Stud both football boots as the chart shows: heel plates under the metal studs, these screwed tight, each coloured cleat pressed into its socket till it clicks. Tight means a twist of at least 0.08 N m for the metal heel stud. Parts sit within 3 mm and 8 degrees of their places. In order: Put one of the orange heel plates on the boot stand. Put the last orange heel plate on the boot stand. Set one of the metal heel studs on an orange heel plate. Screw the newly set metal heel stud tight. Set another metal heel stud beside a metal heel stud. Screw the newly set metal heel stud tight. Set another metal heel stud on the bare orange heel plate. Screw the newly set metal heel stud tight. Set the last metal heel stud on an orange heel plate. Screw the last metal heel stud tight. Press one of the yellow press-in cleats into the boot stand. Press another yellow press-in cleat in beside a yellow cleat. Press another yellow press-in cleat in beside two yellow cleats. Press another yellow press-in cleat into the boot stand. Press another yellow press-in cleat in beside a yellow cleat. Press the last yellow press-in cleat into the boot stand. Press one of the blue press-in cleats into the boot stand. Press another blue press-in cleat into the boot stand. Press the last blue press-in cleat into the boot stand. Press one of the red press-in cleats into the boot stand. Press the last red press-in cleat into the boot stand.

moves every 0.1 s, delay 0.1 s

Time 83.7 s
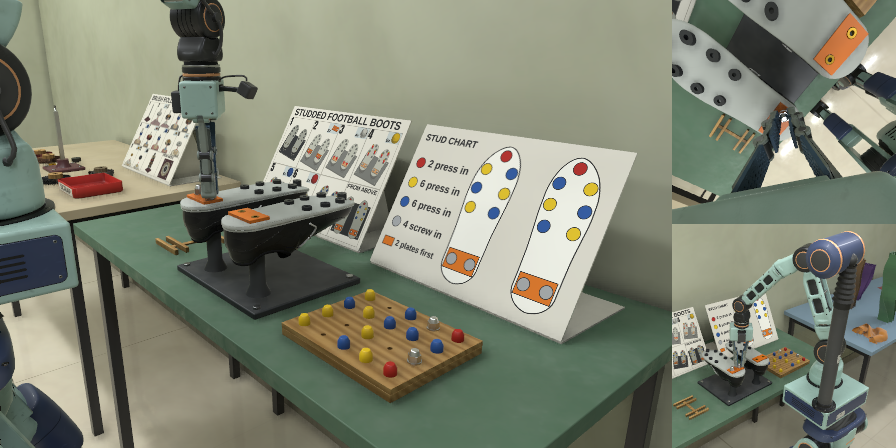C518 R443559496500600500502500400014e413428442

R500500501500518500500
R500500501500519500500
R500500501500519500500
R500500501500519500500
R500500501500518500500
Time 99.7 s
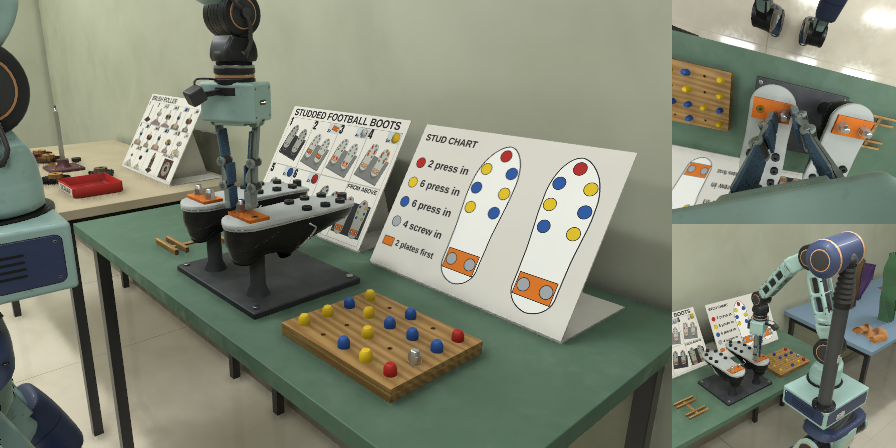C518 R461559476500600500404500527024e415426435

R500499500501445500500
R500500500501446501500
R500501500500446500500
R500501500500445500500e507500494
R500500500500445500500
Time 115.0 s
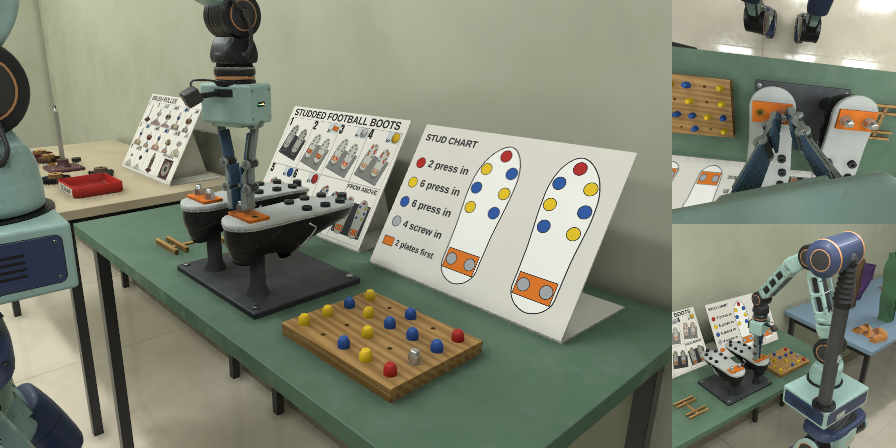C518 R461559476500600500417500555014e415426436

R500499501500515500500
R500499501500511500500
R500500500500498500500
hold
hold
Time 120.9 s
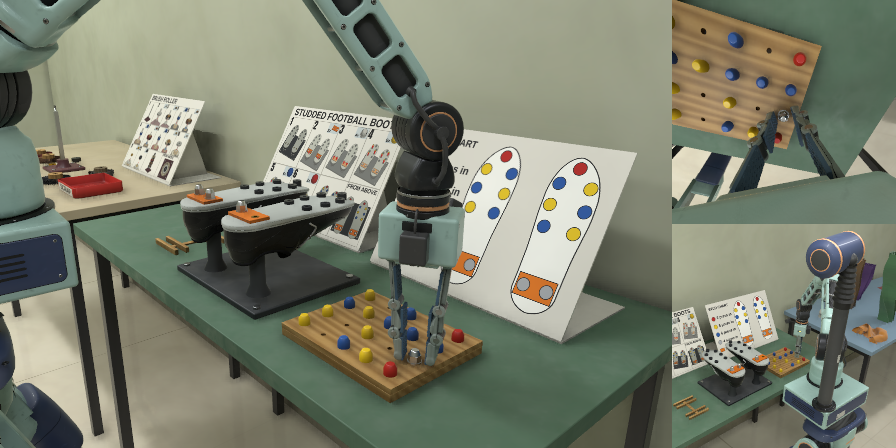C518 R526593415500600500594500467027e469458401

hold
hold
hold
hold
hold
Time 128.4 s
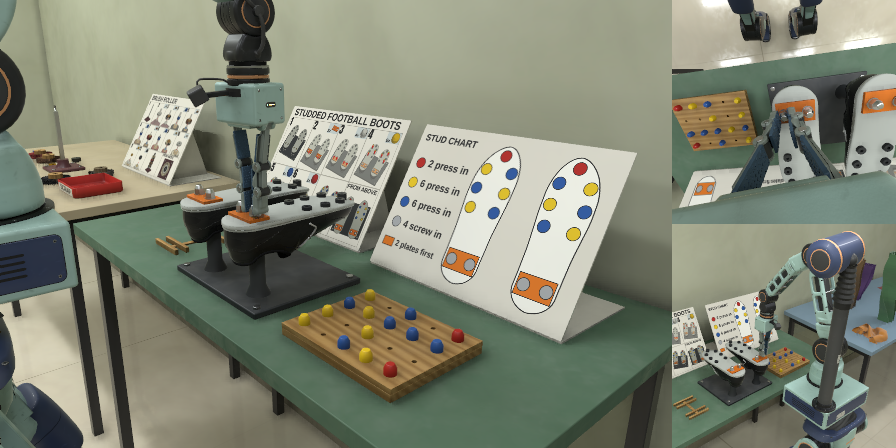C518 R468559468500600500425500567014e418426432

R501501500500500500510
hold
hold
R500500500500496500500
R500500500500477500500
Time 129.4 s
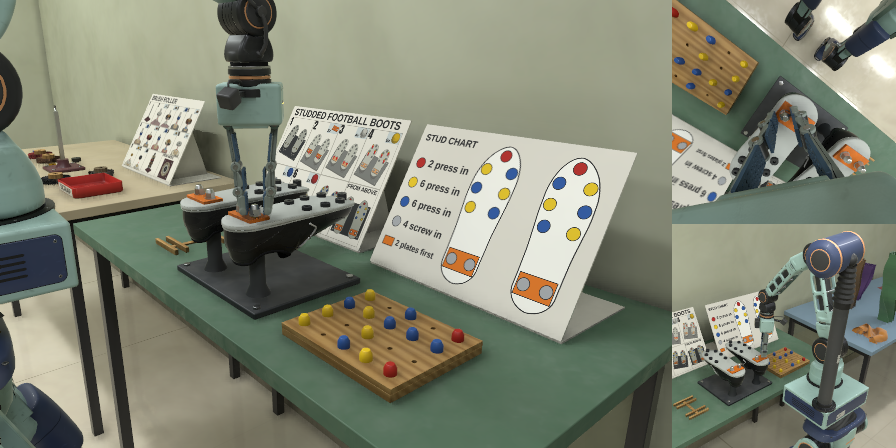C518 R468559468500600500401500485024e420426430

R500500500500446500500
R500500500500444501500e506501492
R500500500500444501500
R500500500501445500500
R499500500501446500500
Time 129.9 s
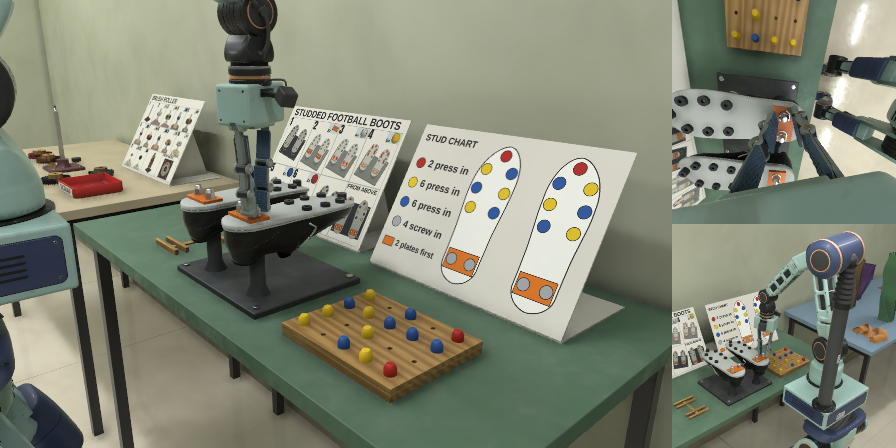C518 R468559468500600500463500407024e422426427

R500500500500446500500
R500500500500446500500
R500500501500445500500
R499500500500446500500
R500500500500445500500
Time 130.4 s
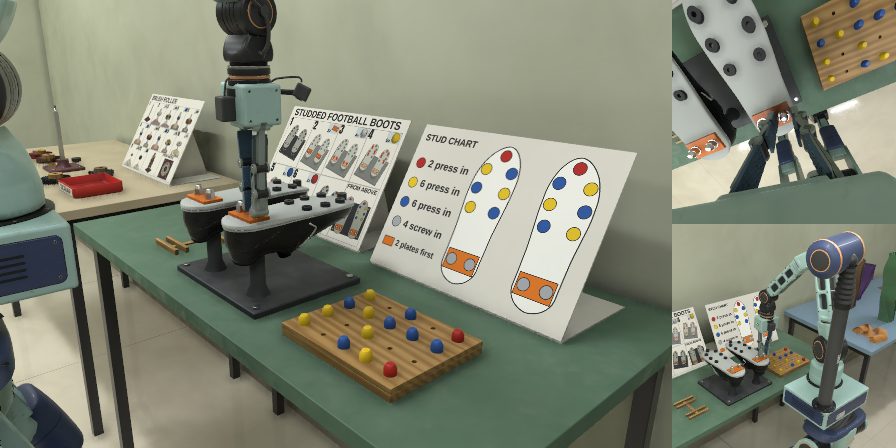C518 R468559468500600500561500421024e424426424

R500500500500445500500e508501492
R500500500500445500500
R500500499500445500500
R500500500500446500500
R500500500500446500500
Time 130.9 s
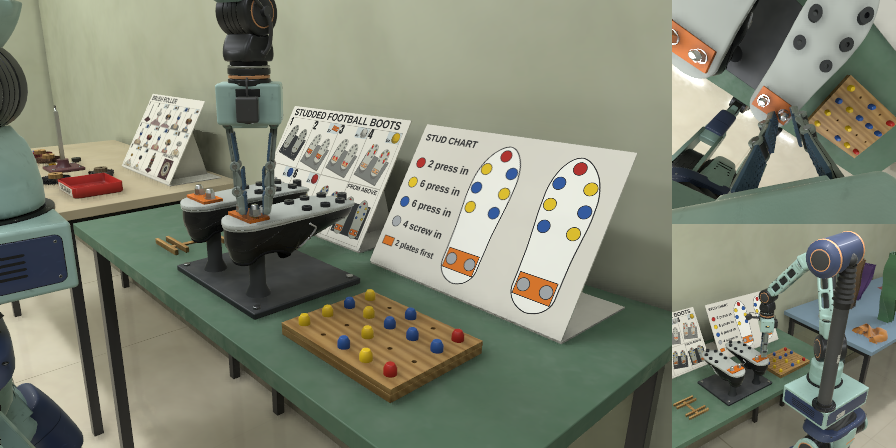C518 R468559468500600500597500524024e428427420

R500500500500445500500
R500500500500445500500
R500500500500445500500e510504488
R500500500500446500500
R500500500501445500500
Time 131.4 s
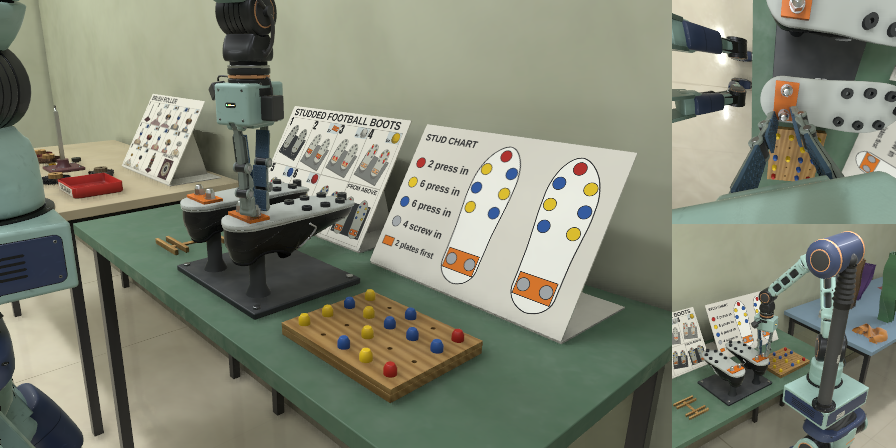C518 R468559468500600500528501596024e433429414

R499500501501445500500
R500501500500445500500
R500501499500445500500
R501500500500449500500
R500500500500469500500
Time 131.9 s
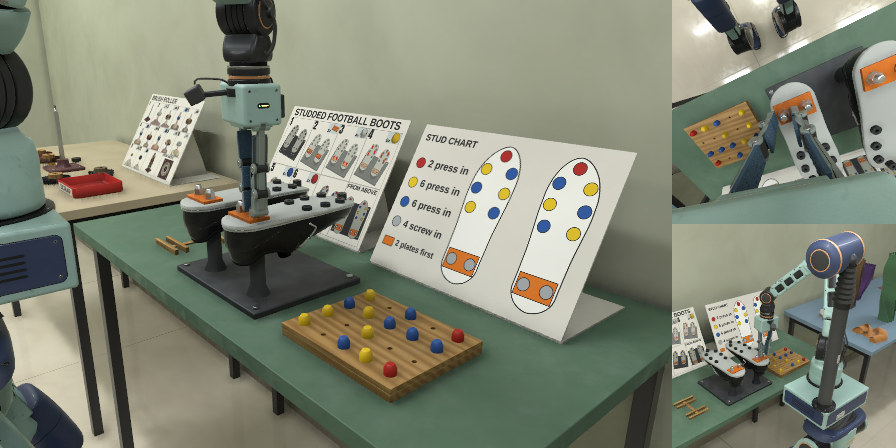C518 R468559468500600500439500579024e439432408

R500500500500490500500
hold
hold
R500500500500500500475
hold
hold
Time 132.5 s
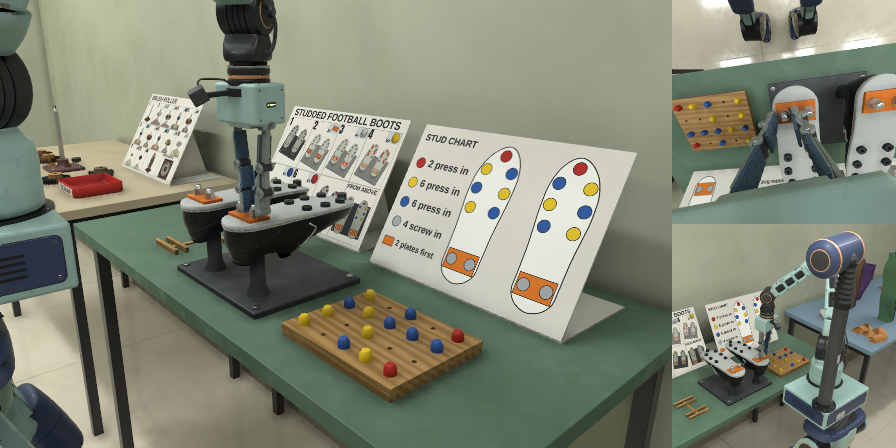C518 R468559468500600500425500566023e441433405

hold
hold
hold
R501500500500504500500
R500500499500524500500
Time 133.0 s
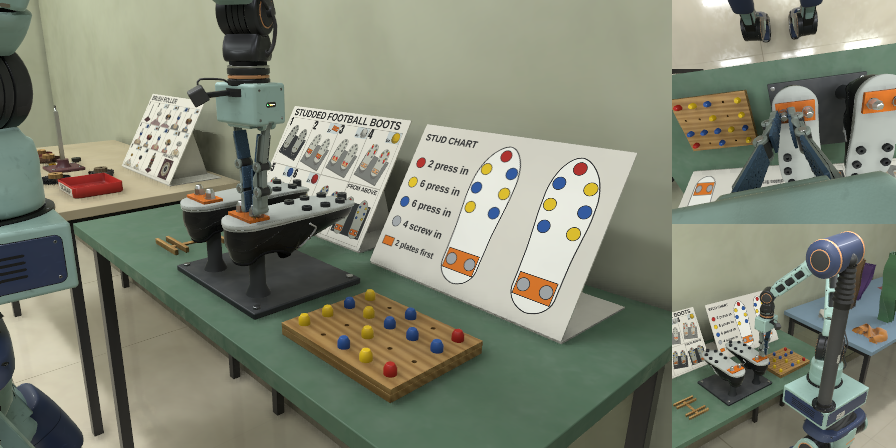C518 R468559468500600500425500566014e441433406

R500500499500544500500
R500500500500553500500
R501500500500554500500
R501500500499555500500
R501500500499555500500
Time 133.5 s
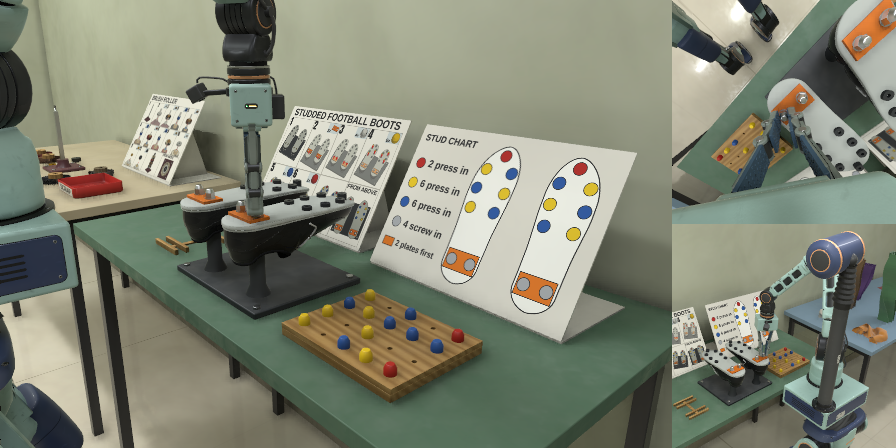C518 R468559468500600500492500600014e435430412

R500500500500556500500
R500500500500555500500
R501501500499554500500
R501501500500555500500
R501501500500554500500
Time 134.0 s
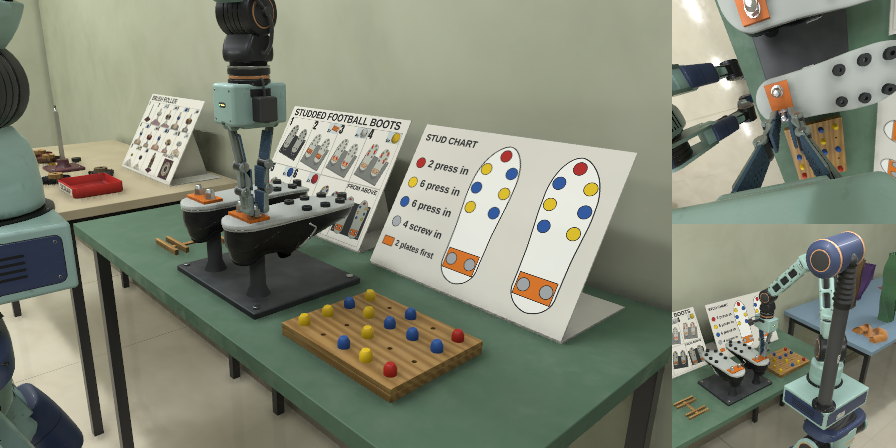C518 R468559468500600500583500556014e429427418

R501501500499554500500
R501501500500555500500
R500500500500555500500e496499504
R500500500500555500500
R500500500500555500500
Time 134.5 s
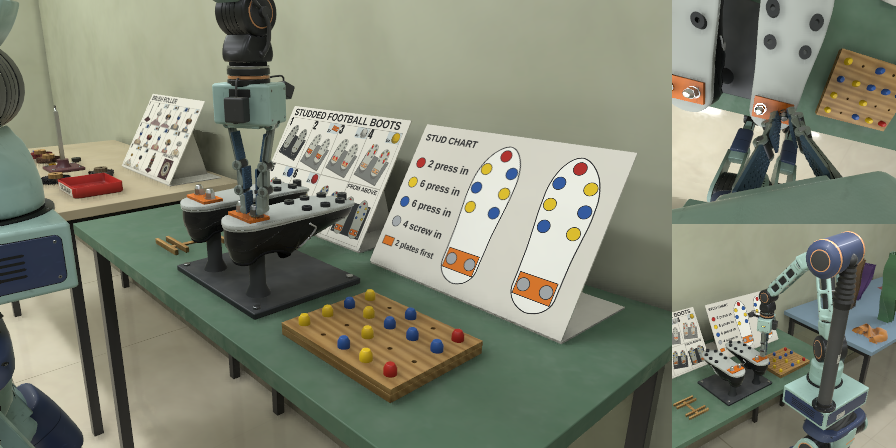C518 R468559468500600500585500448014e425426423

R500500500500555500500
R500500500500555500500
R500500500500555500500
R500500500500555500500
R500500500500555500500
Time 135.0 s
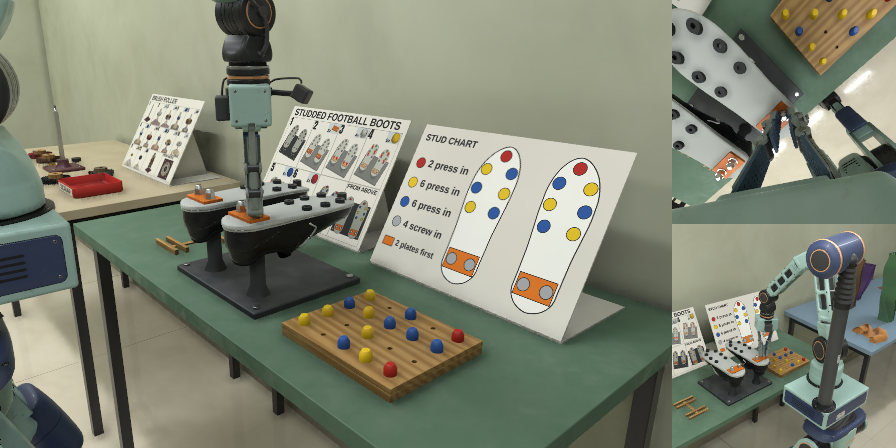C518 R468559468500600500497500400014e422426426

R501500500500554500500
R501500500500555500500
R501500500500555500500
R501501500500555500500
R501501500500554500500
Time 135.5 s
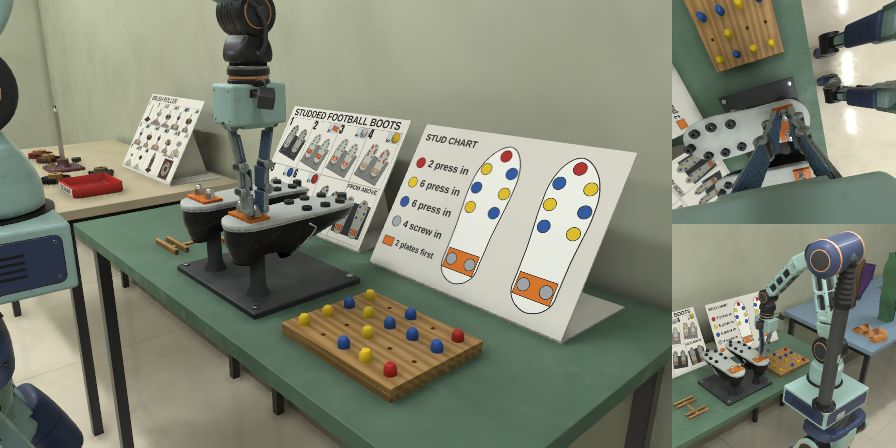C518 R468559468500600500417500444014e421426429

R501501500500555500500
R501501500500556500500
R501501500500554500500
R501501500500550500500e499500502
R501501500500531500500
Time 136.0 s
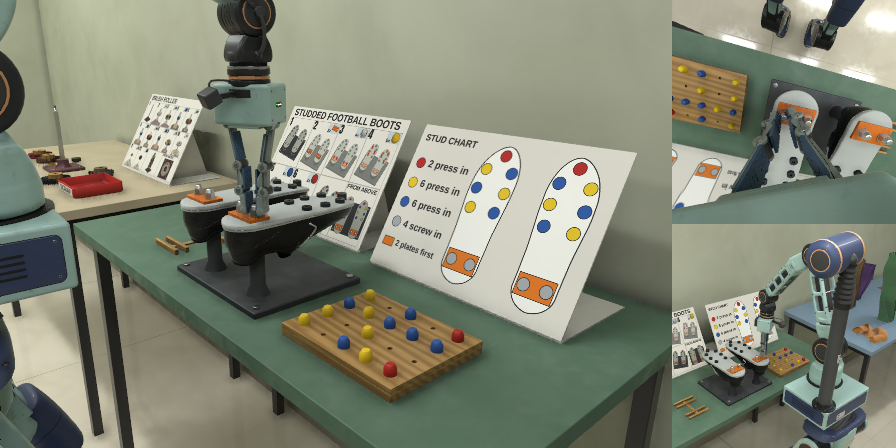C518 R468559468500600500415500552014e418426432

R501501500500511500500
hold
hold
R501501500500499500515
R501501500500499500510
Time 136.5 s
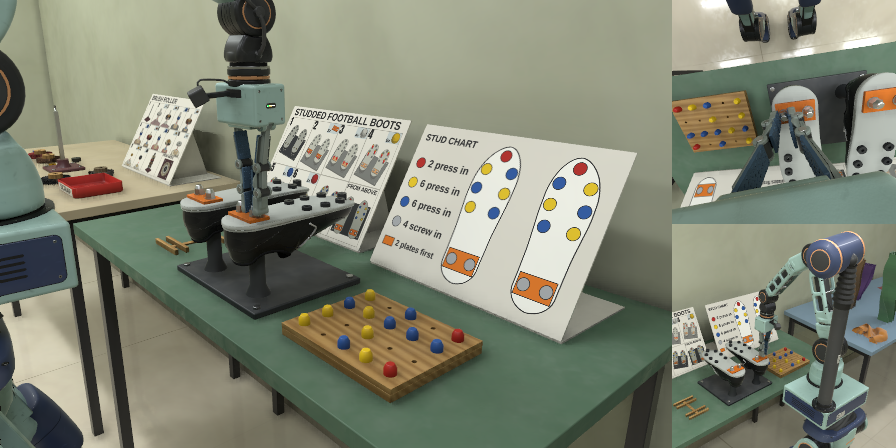C518 R468559468500600500426500567014e418426432

hold
hold
R499500500500496500500
R500499500500476500500
R500499500500456500500
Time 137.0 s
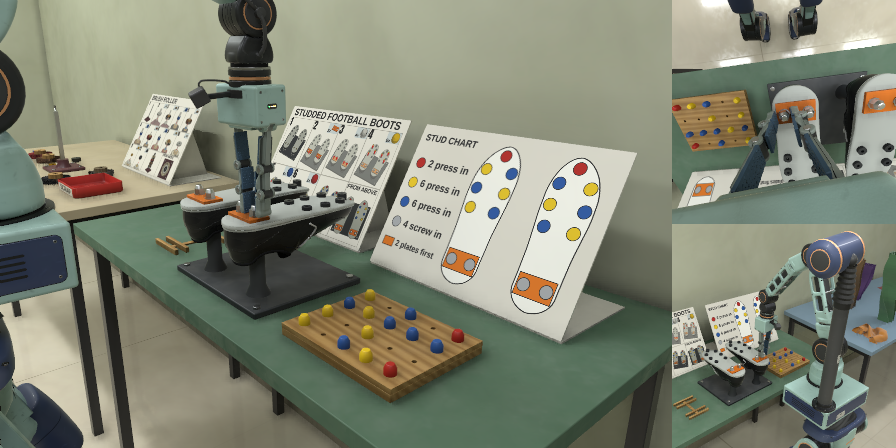C518 R468559468500600500421500561024e419426431

R500500500500447500500
R500500500500445500500
R500500499500445500500
R500500499500445500500
R500500500500445500500
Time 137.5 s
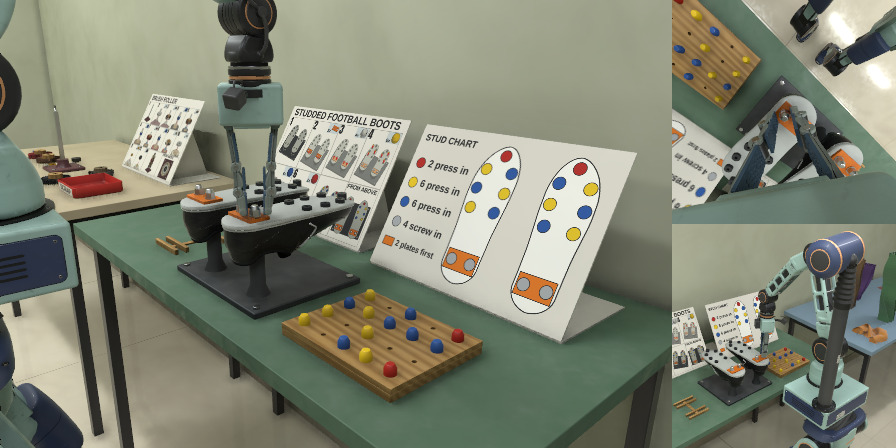C518 R468559468500600500403500476024e420426430

R500500500501446500500
R500500500501445500500
R500500500500445500500
R500500501500445500500
R500500500500446500500
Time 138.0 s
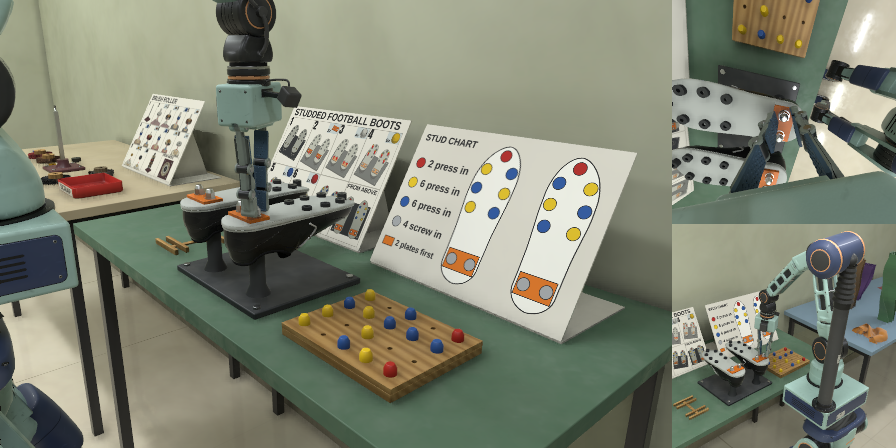C518 R468559468500600500483500401024e422426426

R500500500500446500500e507501492
R500500500500445500500
R501500500500445500500
R499501500500445500500
R499501500500445500500
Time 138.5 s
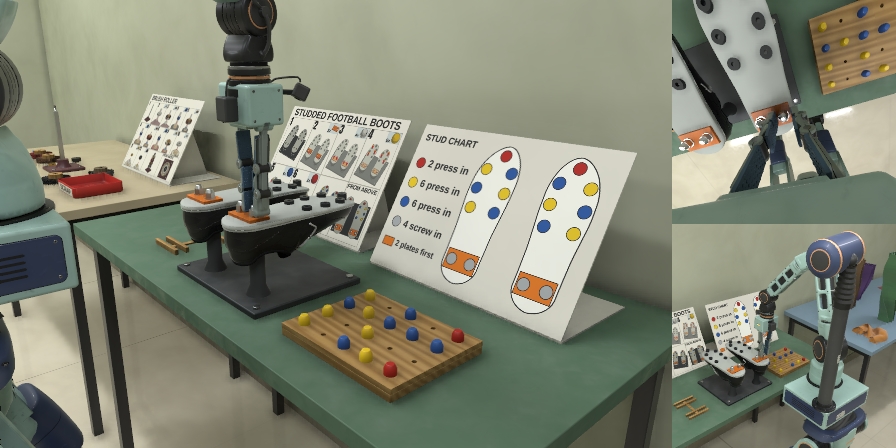C518 R468559468500600500576500435024e426427423

R500500500500445500500
R500499500500444500500
R500500500500444500500
R500500500500446500500
R500500500500445500500e509503489
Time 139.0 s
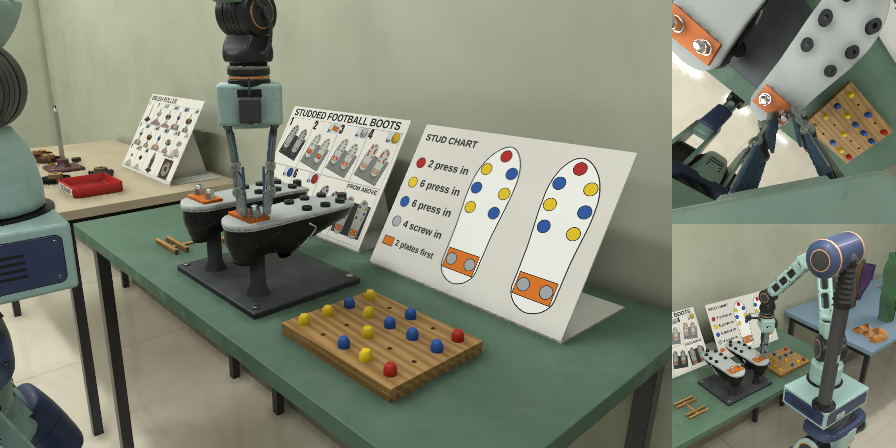C518 R468559468500600500597500524024e428427420

R500500500500445500500
R500500500500446500500
R500500500500446500500
R500500500500445500500
R500501500500445500500
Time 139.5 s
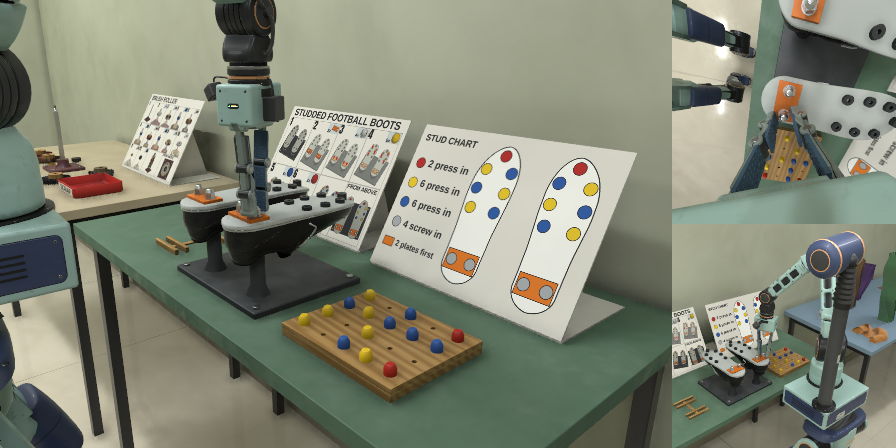C518 R468559468500600500528500596024e433429414

R500501500500446500500
R500500500500446500500
R500500500501450500500e517510481
R500500500500469501500
hold
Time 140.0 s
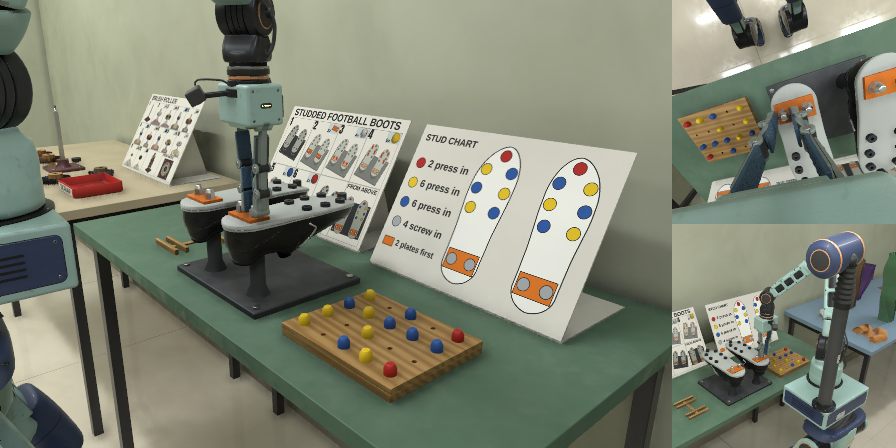C518 R468559468500600500432500573024e440433406

R500500501500499500500
hold
R500500499500501500475
hold
R500500500500500500500
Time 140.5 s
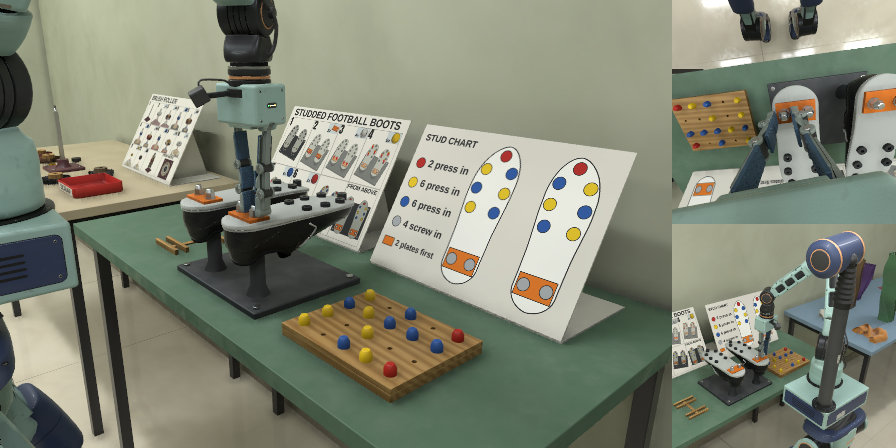C518 R468559468500600500425500567023e442434405

hold
hold
hold
R501500500500504500500
R501500500500523500500
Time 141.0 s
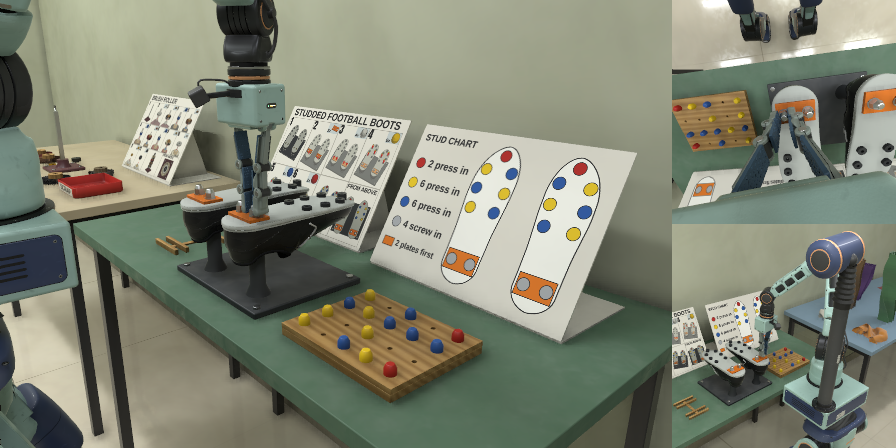C518 R468559468500600500425500567014e442434405

R500500500500543500500
R500500500500553500500
R501500500500554500500
R501500500500554500500
R501500501499553499500
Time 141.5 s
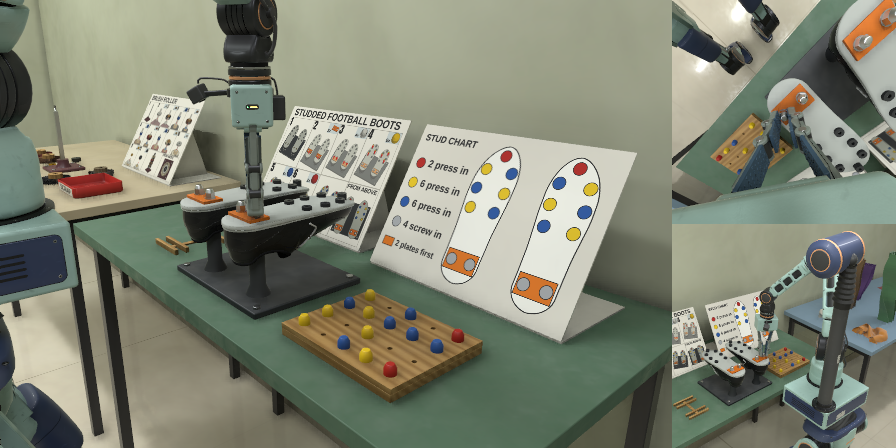C518 R468559468499600500492500600014e436430411

R501500501499553500500
R501500500500553500500
R501500500500555499500
R501500500499554500500
R501500500500554500500
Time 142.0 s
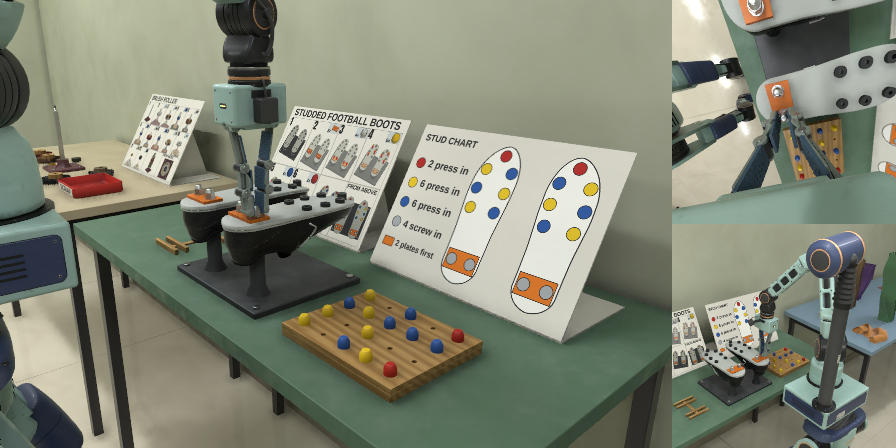C518 R468559468500600500581500559014e430428418

R500500500500555500500
R500500501499554500500
R501500501499553500500
R501500501500553500500
R501500501500554500500
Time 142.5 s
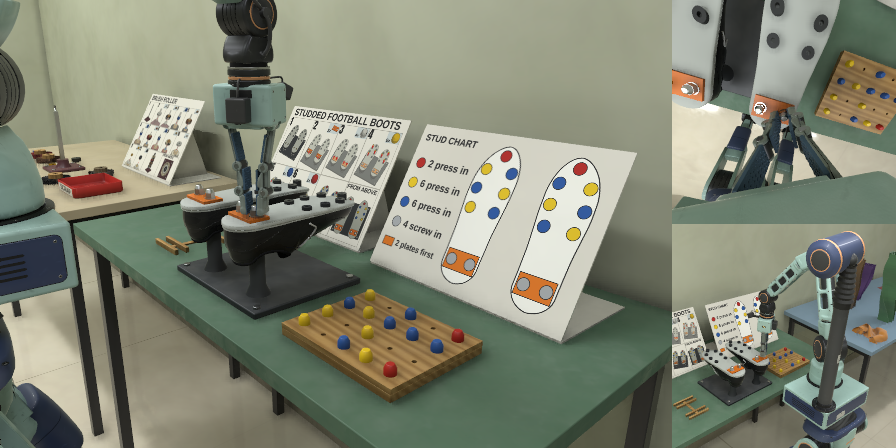C518 R468559468499600500592500461014e426427423

R501500501500554500500
R501500501500554500500
R501500501500554500500
R501500501500554500500
R501500500500554500500
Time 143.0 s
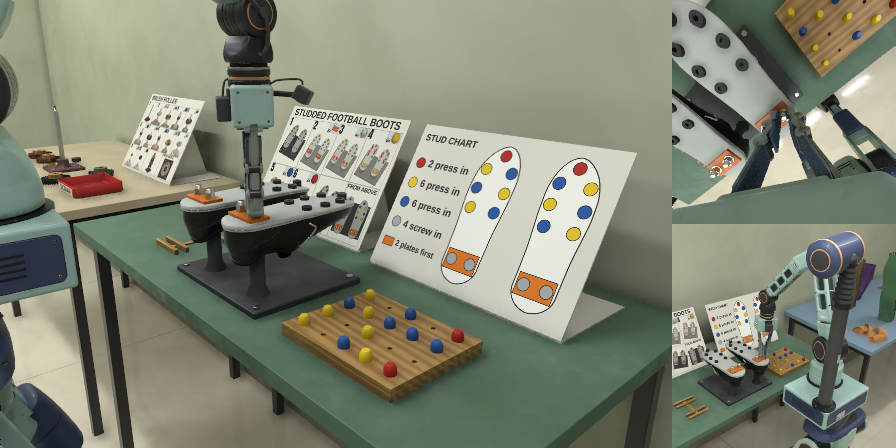C518 R468559468499600500514500401014e423426426

R501500500500553500500e498500503
R501500500500554500500
R501500500500554500500
R501500500499554500500
R501500500499554500500
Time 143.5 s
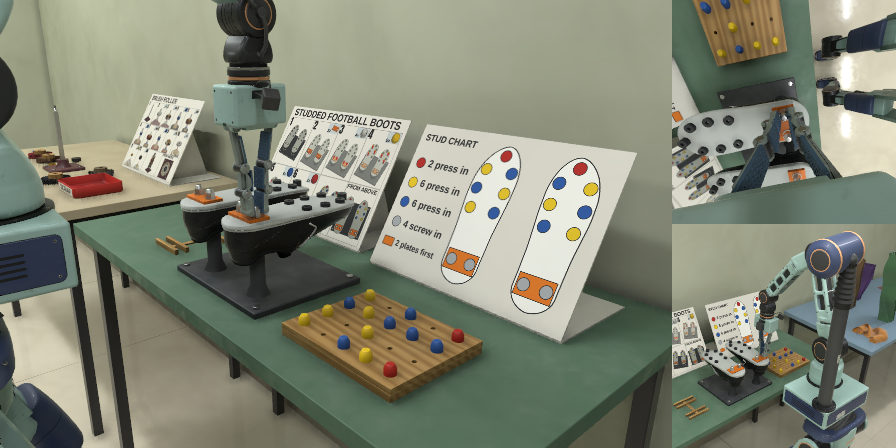C518 R468559468500600500422500437014e421426429

R501500500500553500500
R501500500500554500500
R501500500500553500500
R501500500500552500500
R501500500499538500500
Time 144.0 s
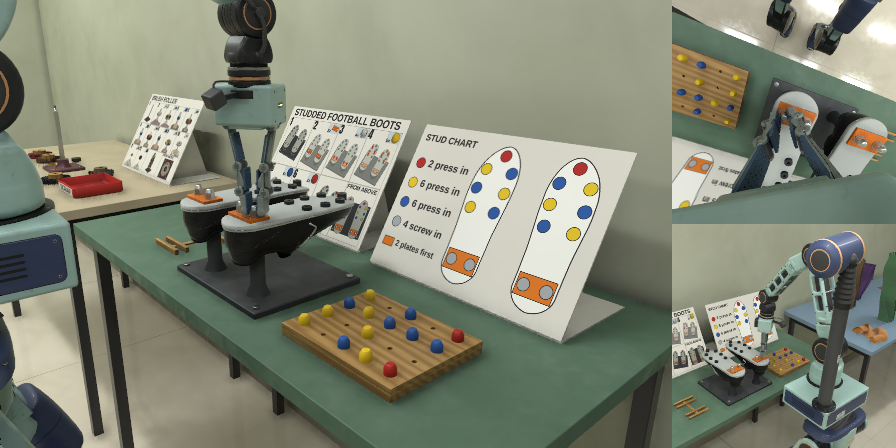C518 R468559468500600500406500535014e419426432

R501500500499524500500
R501500499500516500500
R501500499500513500500
R500500500500500500500
hold
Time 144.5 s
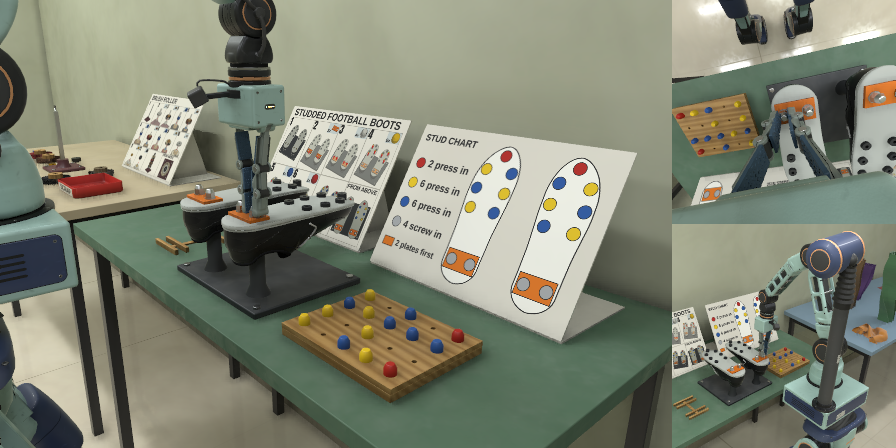C518 R468559468499600500432500573014e418426433

hold
hold
hold
R500500500500500500514
R500500500500500500511
hold
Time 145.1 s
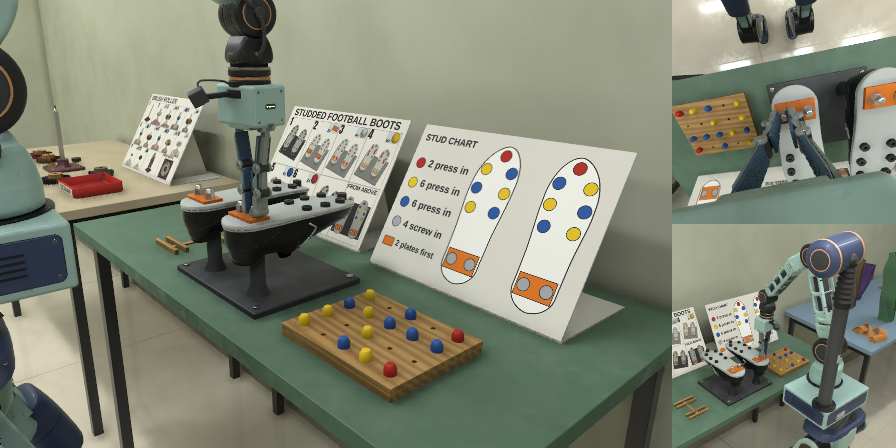C518 R468559468500600500429500570016e418426433

hold
hold
hold
R500489500
R502480500500498500505
R509484498500490500500
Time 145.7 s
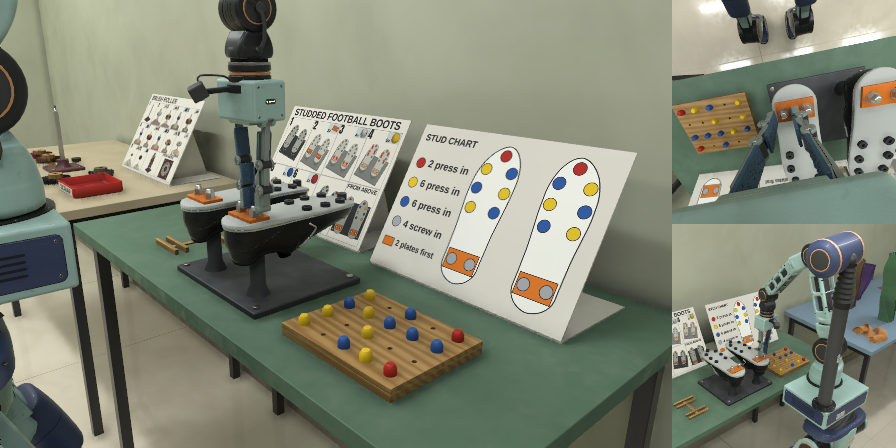C518 R468556468500600500429500570025e417426432

R518493497500481500500
R525498497500475500497
R527498497500472500500
R527499497500470500500
R527501497500469500500
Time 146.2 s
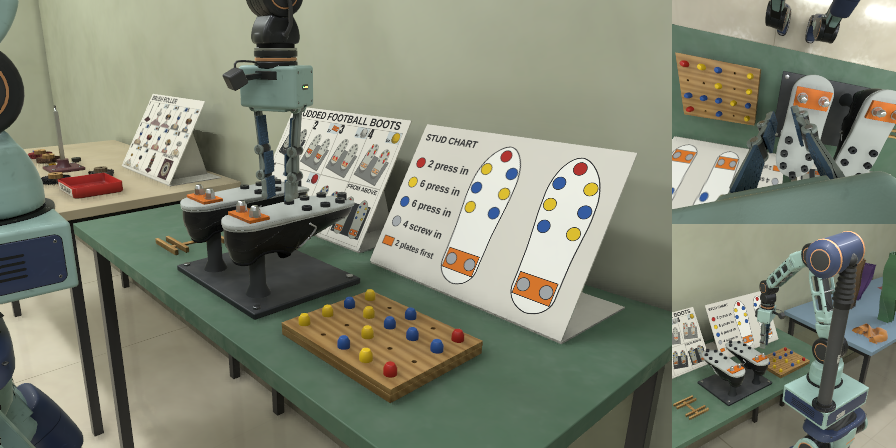C518 R481552467499600500405499530028e422427432

R528503497500466500500
R527506496500464500500
R525508496501463500500
R525510497501462499500
R523513498501461499500
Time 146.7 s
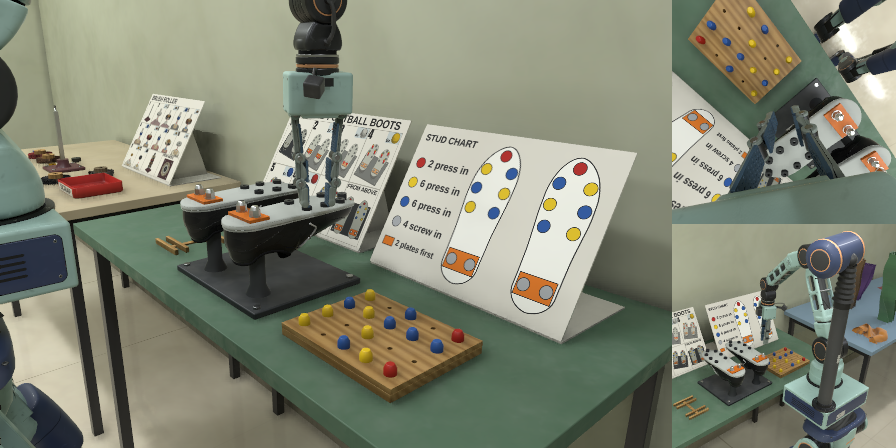C518 R496556465499600500408499462028e435432433

R520517498500461499500
R519519497500460499500
R518520498501460500500e526514492
R518521498501461500500e526515491
R517522498500462499500e524516493
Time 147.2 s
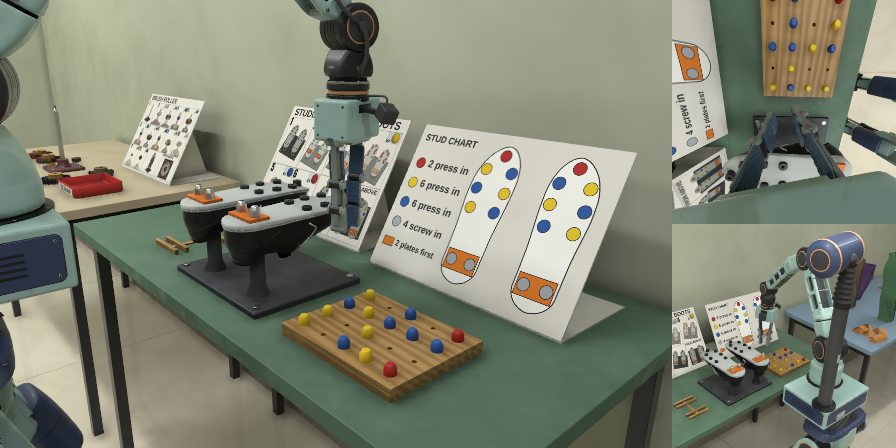C518 R506566464499600500459500409028e448440431

R515523498500462499500e523517493
R513524498501463500500
R511524498501465500500
R509523499501466499500
R505521500500468499500
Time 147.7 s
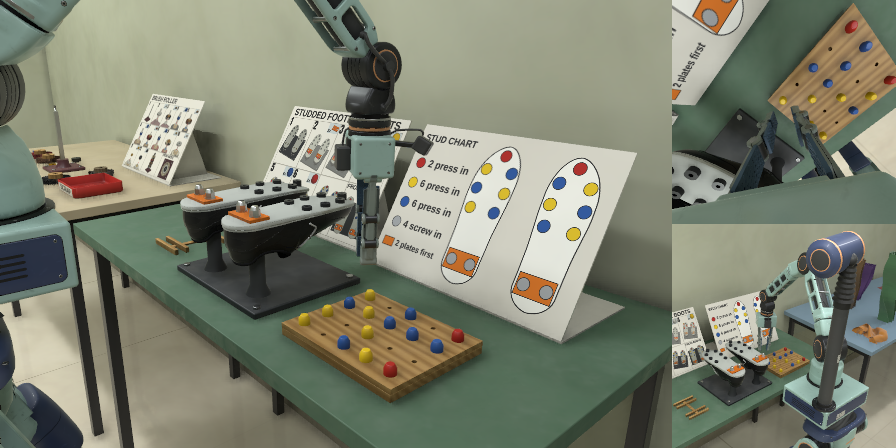C518 R513580463499600500527501404028e460450427

R503517500500471499500
R501513501500474500500
R501509500500478500500
R501507500501487500500
R500506500
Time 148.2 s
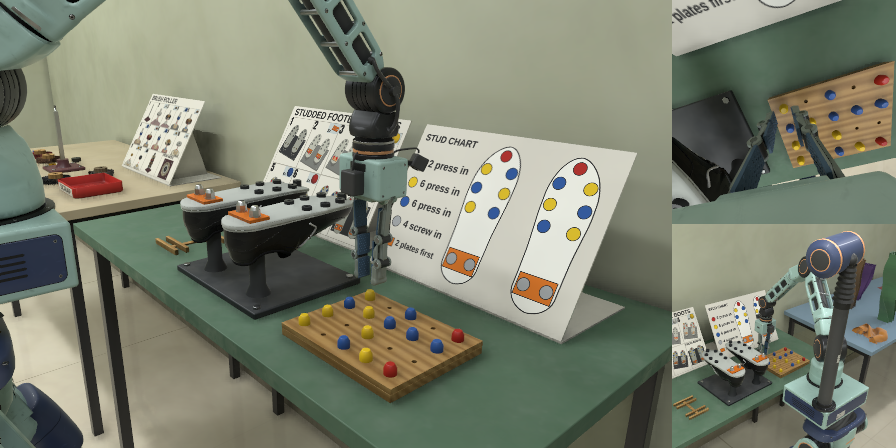C518 R514586463499600500565501424028e465455425

hold
hold
hold
hold
R500509500
R500516500
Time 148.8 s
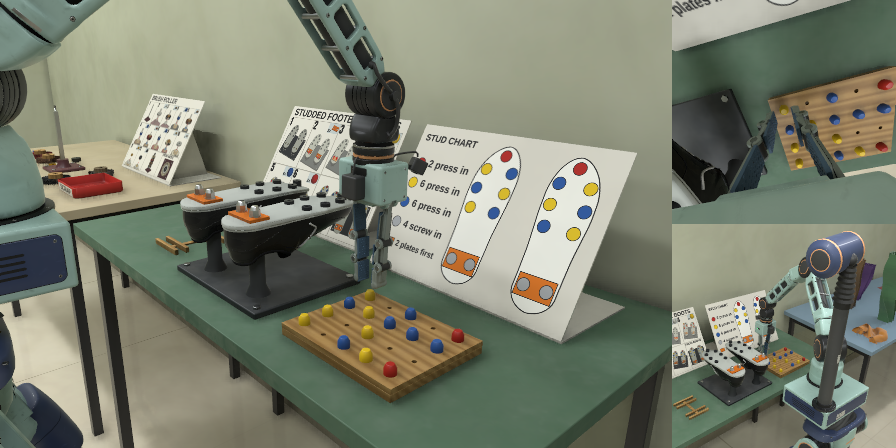C518 R514587463499600501565501424028e466456425

R500516500
R500512500
hold
R499502500
hold
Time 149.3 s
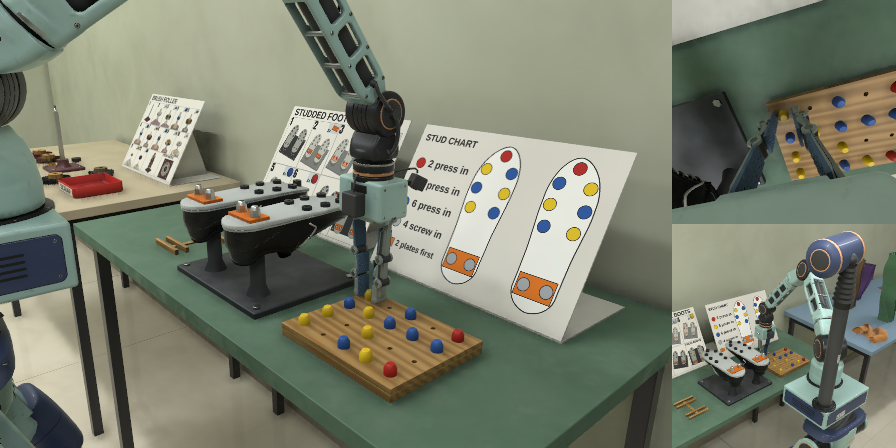C518 R514594463499600501565501424028e468459426

hold
R500500500500500500472
hold
hold
hold
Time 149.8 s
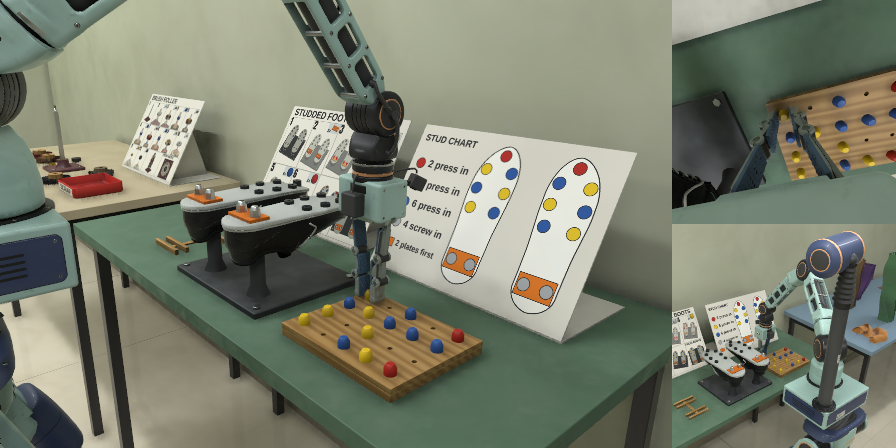C518 R514594463499600501565501424017e468459426

hold
hold
hold
hold
R501492500
R500483501
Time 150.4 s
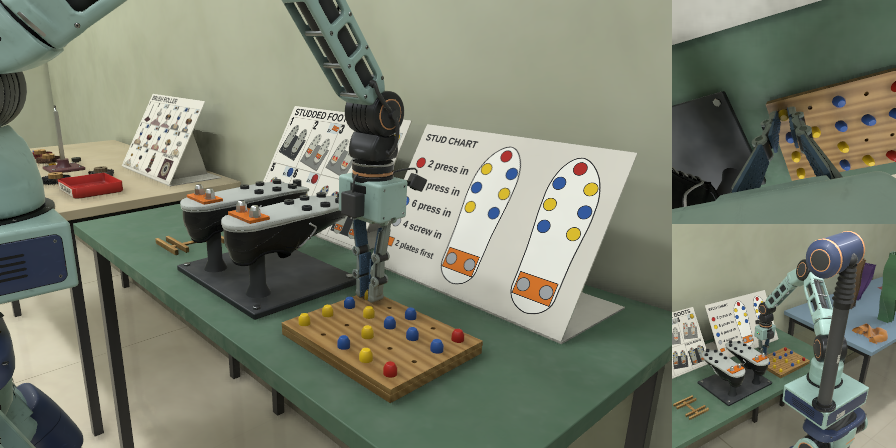C518 R514594463499600501565501424016e468459426

R498472502
R497464505
R494456510
R490453514
R488452518
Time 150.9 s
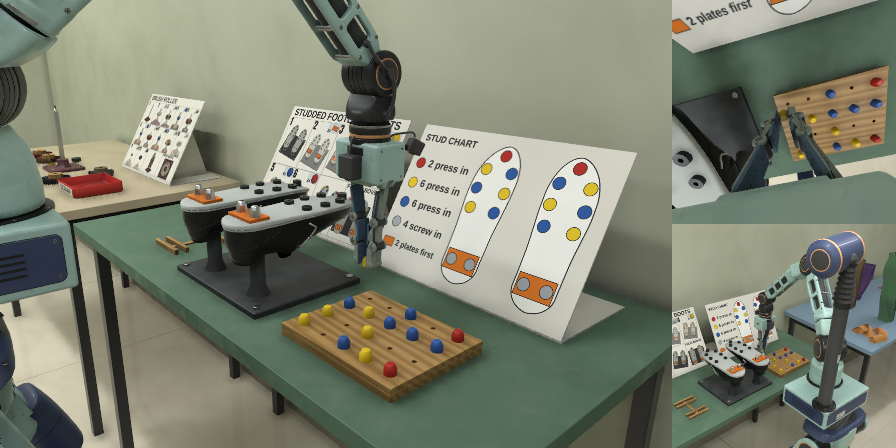C518 R512577466500600501565501424016e461449424

R486453523e479482502
R484460529e482487505
R481467535e484490511
R476476541e487493516
R473484544e491497518
